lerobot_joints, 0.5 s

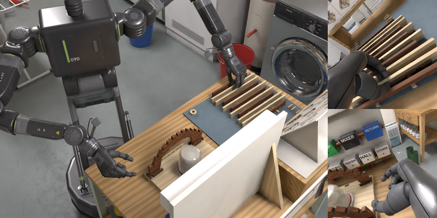R joints 78 27 -93 93 32 -28 120, 555 77 1009, 4 82 -57, 100 -5 0, 30, tips 15 16 124, 15 78 126, 7 44 74, -10 40 66, -21 39 60. L joints 67 126 -111 107 98 -6 -5, 165 642 904, 8 3 -100, -92 -38 -9, 9, tips 15 -35 124, 23 -59 125, 6 -58 125, -10 -40 66, -21 -39 59. Torso joints 346. Base. Camera 1331 5 2107, -67 17 -72, 27 96 -2
{"right_j1.pos": 77.6, "right_j2.pos": 27.0, "right_j3.pos": -93.3, "right_j4.pos": 92.5, "right_j5.pos": 32.1, "right_j6.pos": -28.2, "right_j7.pos": 120.1, "right_grip.pos": 32, "right_thumb_x.pos": 15.3, "right_thumb_y.pos": 15.7, "right_thumb_z.pos": 124.4, "right_index_x.pos": 15.3, "right_index_y.pos": 78.2, "right_index_z.pos": 125.7, "right_middle_x.pos": 6.6, "right_middle_y.pos": 43.9, "right_middle_z.pos": 74.4, "right_ring_x.pos": -9.9, "right_ring_y.pos": 39.9, "right_ring_z.pos": 65.9, "right_little_x.pos": -21.2, "right_little_y.pos": 38.7, "right_little_z.pos": 59.8, "left_j1.pos": 67.1, "left_j2.pos": 125.9, "left_j3.pos": -110.7, "left_j4.pos": 106.6, "left_j5.pos": 97.8, "left_j6.pos": -6.2, "left_j7.pos": -5.0, "left_grip.pos": 9, "left_thumb_x.pos": 15.3, "left_thumb_y.pos": -35.2, "left_thumb_z.pos": 123.8, "left_index_x.pos": 23.5, "left_index_y.pos": -59.2, "left_index_z.pos": 125.0, "left_middle_x.pos": 6.3, "left_middle_y.pos": -58.4, "left_middle_z.pos": 124.6, "left_ring_x.pos": -9.8, "left_ring_y.pos": -40.0, "left_ring_z.pos": 65.9, "left_little_x.pos": -21.2, "left_little_y.pos": -38.7, "left_little_z.pos": 59.4, "t1.pos": 345.7, "forward.pos": 0.0, "left.pos": 0.0, "turn_left.pos": 0.0}

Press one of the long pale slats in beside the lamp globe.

{"right_j1.pos": 77.6, "right_j2.pos": 27.0, "right_j3.pos": -93.3, "right_j4.pos": 92.5, "right_j5.pos": 32.1, "right_j6.pos": -28.2, "right_j7.pos": 120.1, "right_grip.pos": 32, "right_thumb_x.pos": 15.2, "right_thumb_y.pos": 15.8, "right_thumb_z.pos": 124.4, "right_index_x.pos": 15.3, "right_index_y.pos": 78.9, "right_index_z.pos": 125.6, "right_middle_x.pos": 6.6, "right_middle_y.pos": 43.9, "right_middle_z.pos": 73.7, "right_ring_x.pos": -9.9, "right_ring_y.pos": 39.9, "right_ring_z.pos": 65.8, "right_little_x.pos": -20.9, "right_little_y.pos": 38.6, "right_little_z.pos": 59.9, "left_j1.pos": 66.4, "left_j2.pos": 125.6, "left_j3.pos": -110.7, "left_j4.pos": 106.7, "left_j5.pos": 97.4, "left_j6.pos": -5.5, "left_j7.pos": -4.3, "left_grip.pos": 3, "left_thumb_x.pos": 15.6, "left_thumb_y.pos": -37.5, "left_thumb_z.pos": 123.1, "left_index_x.pos": 23.2, "left_index_y.pos": -58.6, "left_index_z.pos": 124.4, "left_middle_x.pos": 5.7, "left_middle_y.pos": -57.3, "left_middle_z.pos": 124.3, "left_ring_x.pos": -9.7, "left_ring_y.pos": -40.2, "left_ring_z.pos": 64.8, "left_little_x.pos": -20.7, "left_little_y.pos": -39.2, "left_little_z.pos": 58.5, "t1.pos": 345.7, "forward.pos": 0.0, "left.pos": 0.0, "turn_left.pos": 0.0}
